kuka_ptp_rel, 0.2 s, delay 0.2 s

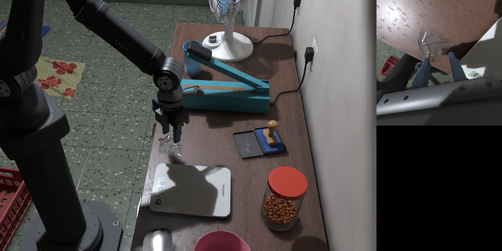R joints -36 33 96 0 51 124, 422 291 892, 0 0 -100, 100 3 0, 41. Camera 1104 -221 1759, -55 46 -70, 64 77 0

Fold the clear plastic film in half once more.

PTP_REL {A1 -0.28, A2 -0.60, A3 1.01, A4 -0.02, A5 -0.41, A6 11.97}
GRIP(40.5)
